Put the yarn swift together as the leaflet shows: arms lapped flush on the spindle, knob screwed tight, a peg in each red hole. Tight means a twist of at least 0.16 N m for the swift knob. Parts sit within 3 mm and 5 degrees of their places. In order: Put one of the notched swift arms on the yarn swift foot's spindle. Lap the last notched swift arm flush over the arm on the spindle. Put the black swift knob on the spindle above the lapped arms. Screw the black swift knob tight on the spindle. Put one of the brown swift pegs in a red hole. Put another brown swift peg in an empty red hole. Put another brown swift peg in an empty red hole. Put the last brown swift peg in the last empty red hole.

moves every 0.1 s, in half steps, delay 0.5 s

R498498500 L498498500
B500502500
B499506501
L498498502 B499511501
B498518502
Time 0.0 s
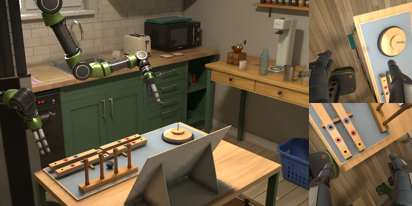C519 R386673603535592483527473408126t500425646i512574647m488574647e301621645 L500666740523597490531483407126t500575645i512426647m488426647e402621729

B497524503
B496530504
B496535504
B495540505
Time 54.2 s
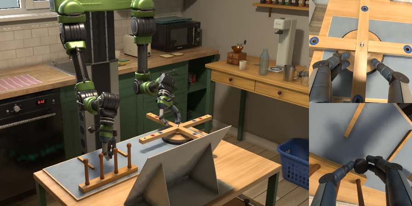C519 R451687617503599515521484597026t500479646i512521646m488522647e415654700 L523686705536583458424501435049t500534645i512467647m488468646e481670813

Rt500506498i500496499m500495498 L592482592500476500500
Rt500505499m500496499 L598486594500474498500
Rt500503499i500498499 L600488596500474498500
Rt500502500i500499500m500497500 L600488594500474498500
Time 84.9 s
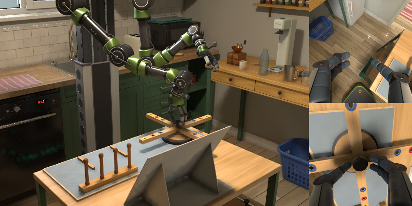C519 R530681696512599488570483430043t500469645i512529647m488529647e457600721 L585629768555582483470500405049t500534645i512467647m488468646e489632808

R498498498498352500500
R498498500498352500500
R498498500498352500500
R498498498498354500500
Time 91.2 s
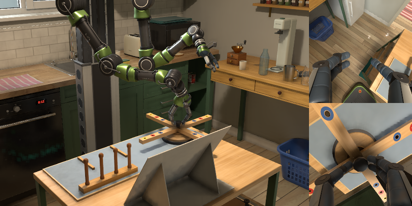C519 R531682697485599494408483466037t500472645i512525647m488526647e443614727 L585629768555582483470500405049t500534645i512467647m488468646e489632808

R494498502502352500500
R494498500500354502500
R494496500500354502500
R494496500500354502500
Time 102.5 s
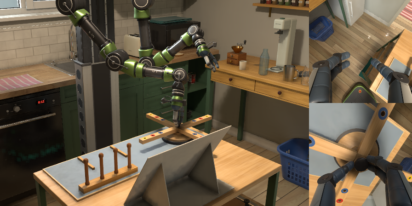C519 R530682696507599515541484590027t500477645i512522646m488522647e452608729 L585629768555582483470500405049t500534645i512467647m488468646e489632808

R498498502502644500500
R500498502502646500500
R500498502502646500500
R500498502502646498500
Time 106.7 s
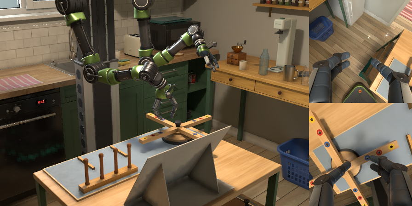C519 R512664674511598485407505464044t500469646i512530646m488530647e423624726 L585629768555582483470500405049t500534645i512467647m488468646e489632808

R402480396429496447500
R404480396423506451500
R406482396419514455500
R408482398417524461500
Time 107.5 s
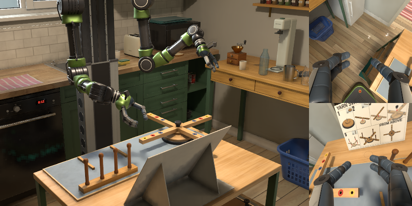C519 R482656638565549442428517433044t500469646i512530646m488530647e397631736 L585629768555582483470500405049t500534645i512467647m488468646e489632808

R486496486486508496500
hold
hold
hold
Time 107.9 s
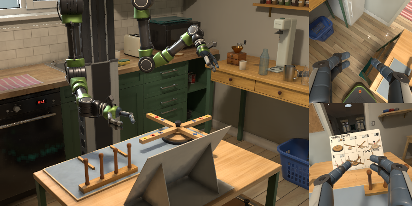C519 R469653622560508421420503440044t500469646i512530646m488530647e395631737 L585629768555582483470500405049t500534645i512467647m488468646e489632808

hold
hold
R500498502
R502498502
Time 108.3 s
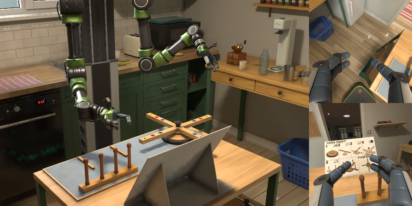C519 R466652619556500417417500444044t500469646i512530646m488530647e395631736 L585629768555582483470500405049t500534645i512467647m488468646e489632808

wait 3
L498500502
R498506502e500508498 L498508502e502508500
R498520502e500522498 L498522502e502522500
R498540502e500538498 L498538502e500540500
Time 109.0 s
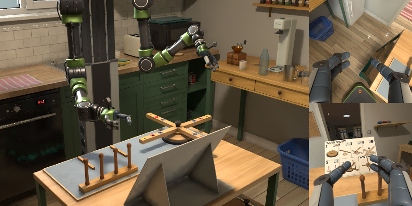C519 R466652619556500417417500444044t500469646i512530646m488530647e395631736 L585629768555582483470500405049t500534645i512467647m488468646e489632808

R500556500e502548496 L498554500e498550500
R500562500e502554494 L498562500e496554500
R500562500e502554496 L498562500e496556500
R498556502e500554498 L498556502e500556500
R498554502e500554498 L498554502e500554500
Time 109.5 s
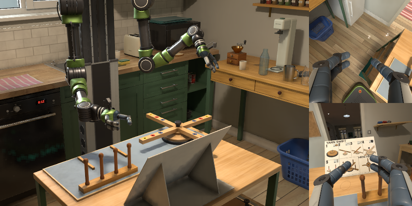C519 R466653619556500417417500444044t500469646i512530646m488530647e395632736 L585631768555582483470500405049t500534645i512467647m488468646e489633808

R498552502e500554498 L498554502e500554500
R498552502e500554498 L498552502e502554500
R498550502e500554498 L498550502e504554500
R498548502e500554500 L498546502e506554498
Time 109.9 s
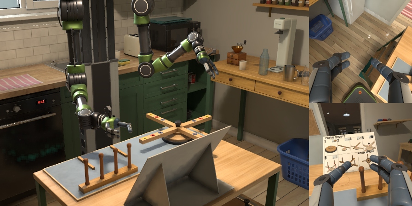C519 R467663619556500417417500444044t500469646i512530646m488530647e395641735 L585640768555582483470500405049t500534645i512467647m488468646e488641809

R498538502e500552502 L498536502e510552498
L498522502
hold
hold
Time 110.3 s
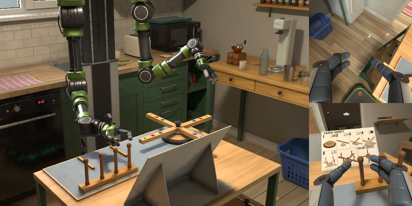C519 R466672619556500417417500444044t500469646i512530646m488530647e395650735 L585650768555582483470500405049t500534645i512467647m488468646e488650809

hold
hold
hold
hold
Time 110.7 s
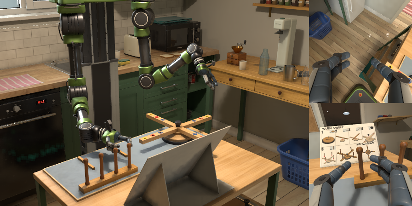C519 R466679619556500417417500444044t500469646i512530646m488530647e395658736 L585656768555582483470500405049t500534645i512467647m488468646e489659808

hold
R506504490t500506500i500496501m500494500
R514510480500498500500
R523514466i500496501
R529514459t500503499i500498499m500498499
R525510464t500501500i500498500m500499500
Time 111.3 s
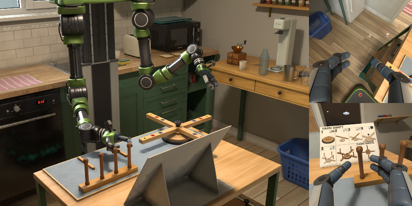C519 R466679619556500417417500444044t500469646i512530646m488530647e395659736 L585657768555582483470500405049t500534645i512467647m488468646e489659808

R519504472i500498500
hold
hold
hold
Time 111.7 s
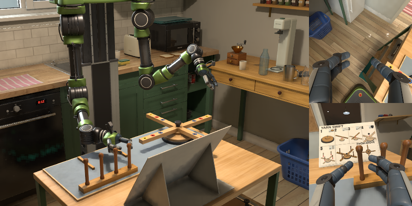C519 R468680617557500418418500443034t500474646i512526647m488525647e397658732 L585657768555582483470500405049t500534645i512467647m488468646e489659808

hold
hold
Rt500505500i500495500m500495500
Ri500494500
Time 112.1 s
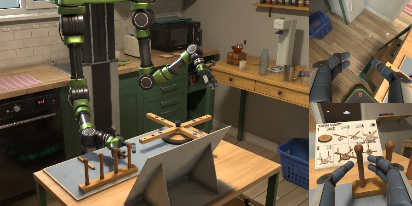C519 R472682611557500418418500443032t500475646i512524647m488524647e399656725 L585657768555582483470500405049t500534645i512467647m488468646e489659808

Rt500505500i500494500m500494500
Rt500506500i500494500m500494500
Rt500505500i500494500m500494500
Rt500506500i500494500m500494500
Rt500506500i500494500m500494500
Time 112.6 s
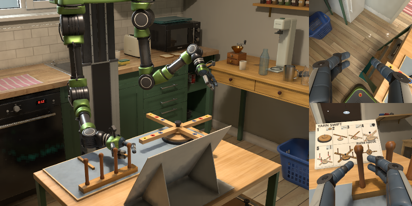C519 R472682611557500418418500443030t500476646i512523647m488523647e399656725 L585657768555582483470500405049t500534645i512467647m488468646e489659808

Rt500501500i500494500m500494500
Rt500503499i500497499m500498499
Rt500506497i500495497m500496497
Rt500511496i500494497m500494497
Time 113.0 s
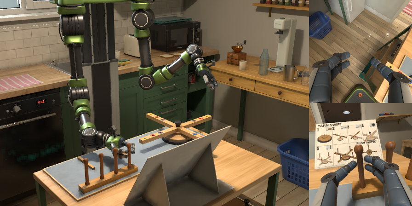C519 R472682611557500418418500443015t500483646i512516647m488516647e399656725 L585657768555582483470500405049t500534645i512467647m488468646e489659808

Rt500510496i500493497
hold
R498492500m500493497
R498484500
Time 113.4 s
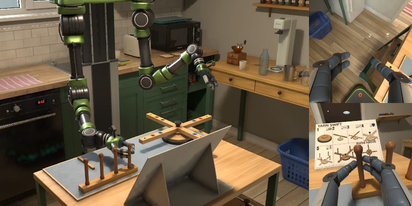C519 R472682611557500418418500443011t500484646i512512648m488512648e399656725 L585657768555582483470500405049t500534645i512467647m488468646e489659808

R498472502
R498458502
R500440502
R500426502
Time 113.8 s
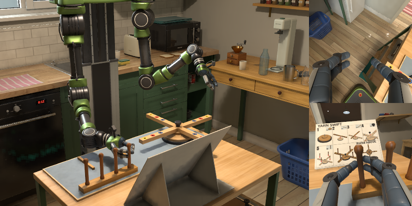C519 R472682611557500418418500443009t500486645i512512647m488513647e399656725 L585657768555582483470500405049t500534645i512467647m488468646e489659808

R498436502
R498454502
R498476500
hold
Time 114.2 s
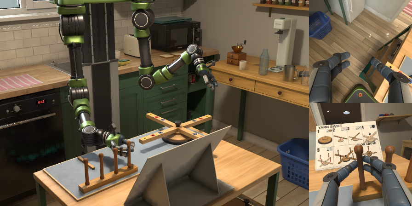C519 R472678611557500418418500443009t500486645i512512647m488513646e399657726 L585657768555582483470500405049t500534645i512467647m488468646e489659808

hold
hold
R498498502
hold
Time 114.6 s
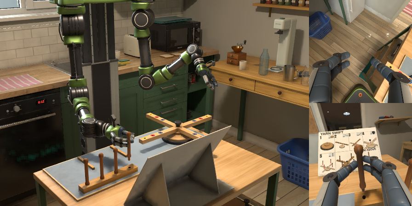C519 R472668611557500418418500443009t500486645i512512647m488513646e398657728 L585657768555582483470500405049t500534645i512467647m488468646e489659808

hold
R506492512500498500500
R516482526500494500500
R535466549500488500500
R551454569500482498500
R564446585500478498500 L500498502
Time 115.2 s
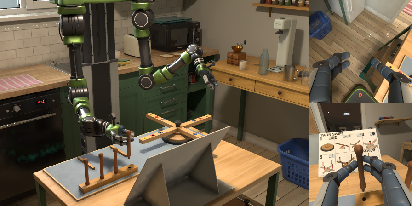C519 R472667611557500418418500443009t500486645i512512647m488513646e398657728 L585657768555582483470500405049t500534645i512467647m488468646e489659808

R570448593500474498500
R574458599498474500500
R578474603498472500500
R580486607498472498500
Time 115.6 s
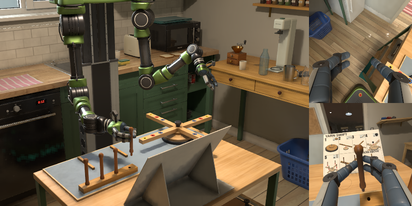C519 R476664615560500420420500440009t500486645i512512647m488513646e398658730 L585657768555582483470500405049t500534645i512467647m488468646e489659808

R582494609500472498500
R582498611500472498500
R582498611500472500500
R582498611500472500500
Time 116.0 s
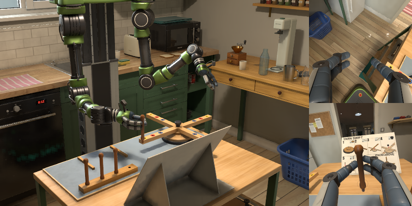C519 R488656631570500429429500430009t500486645i512512647m488513646e398658735 L585657768555582483470500405049t500534645i512467647m488468646e489659808

R582498609500472500500
R582498609500472498500
R582500609500472498500
R582500611498472498500
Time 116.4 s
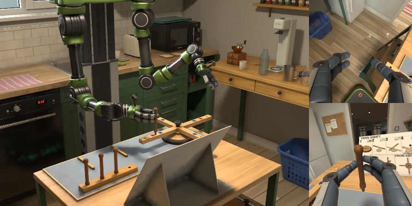C519 R502655649580499441441501420009t500486645i512512647m488513646e397659739 L585657768555582483470500405049t500534645i512467647m488468646e489659808

R582498611498472498500
R584498609500472500500
R582498609500472500500
R582498609500472500500
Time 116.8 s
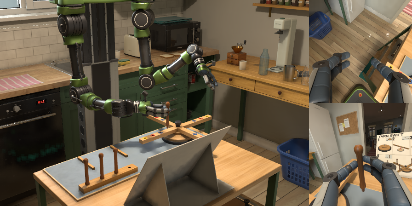C519 R516655667589499454454501411009t500486645i512512647m488513646e399659740 L585657768555582483470500405049t500534645i512467647m488468646e489659808

R582498609500472498500
R582498609500472498500
R582500607500474500500
R576504601500476500500
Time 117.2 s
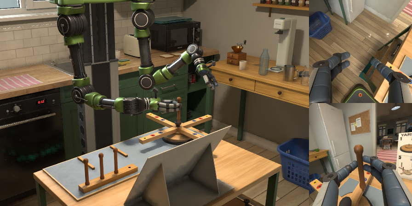C519 R531655686595498468468500405009t500486645i512512647m488513646e402658739 L585657768555582483470500405049t500534645i512467647m488468646e489659808

R570510593500480500500
R557520577
R545528563
R533532545 L496498500
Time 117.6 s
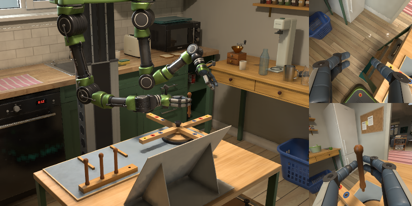C519 R545655704598497483483501402009t500486645i512512647m488513646e410657737 L585657768555582483470500405049t500534645i512467647m488468646e489659808

R521530534
R512526520i500492496m500494498
R504520510
R500516504
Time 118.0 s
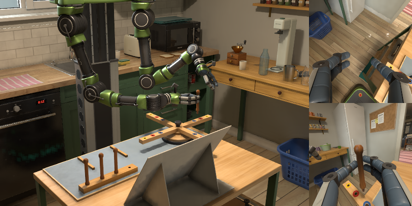C519 R557657719600497493493501400009t500486645i512512647m488513646e418655736 L585657768555582483470500405049t500534645i512467647m488468646e489659808

R498510502
hold
hold
R496500502
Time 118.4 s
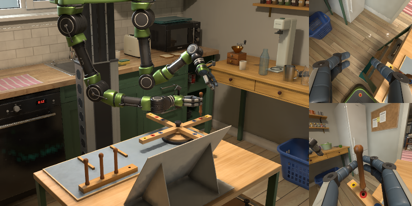C519 R561662724600497493493501400009t500486645i512512647m488513646e422654737 L585657768555582483470500405049t500534645i512467647m488468646e489659808

hold
hold
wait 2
R496498500
hold
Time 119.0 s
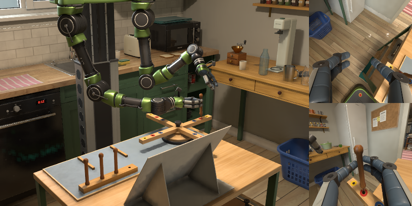C519 R561664725600497493493501400009t500486645i512512646m488513646e423654737 L585657768555582483470500405049t500534645i512467647m488468646e489659808

hold
R496498500
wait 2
R494500500
R492502500
R492504500
R494504500i500493498
R496506502
R498508502
R498510502
R498510500
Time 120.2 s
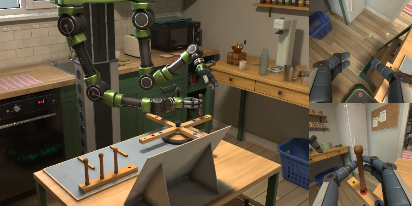C519 R561665724600497493493501400009t500486645i512512646m488513646e422654737 L585657768555582483470500405049t500534645i512467647m488468646e489659808

hold
hold
hold
hold
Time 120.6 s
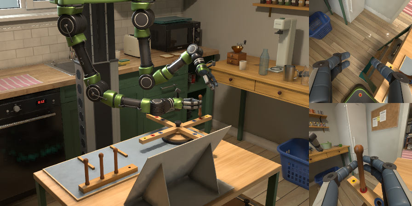C519 R560666725600497493493501400009t500487645i512513647m488513647e422654737 L585657768555582483470500405049t500534645i512467647m488468646e489659808

hold
hold
hold
R498504500
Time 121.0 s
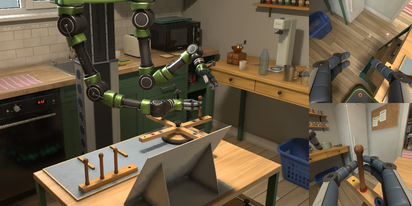C519 R560668725600497493493501400009t500487645i512513647m488513647e422654737 L585657768555582483470500405049t500534645i512467647m488468646e489659808

R498508502498500502500
R500514502
R498518502498500504500
R498516502
R496510502t500503499i500496499m500496499
Rt500502499
R496502502t500502500m500498500
Rt500497503i500501502m500501502
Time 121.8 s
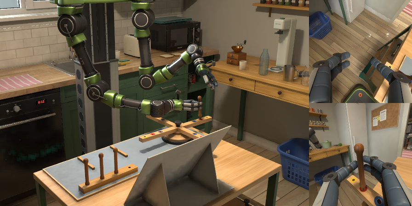C519 R560669725600498493493500400003t500490644i512510646m488511646e423654737 L585657768555582483470500405049t500534645i512467647m488468646e489659808

Rt500498503i500499502m500499502
Rt500500502
Rt500500501i500499500m500499500
Rt500504498i500497498m500497498 L496500500500504498500t500498500i500502500m500501500
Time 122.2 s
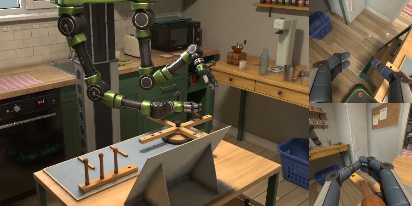C519 R560671725600499493493499400000t500495642i512505645m488506644e423654737 L585657768555582483470500405049t500534645i512467647m488468646e489659808

Rt500508496i500494497m500494497 L492502498500508498500t500492499i500506499m500506499
Ri500494498m500494498 L486506494500516496500t500498500i500502500m500502500
L480510488502526492500t500491498i500508498m500507499
Ri500495498 L474516484502536490500t500502501i500499500m500499501
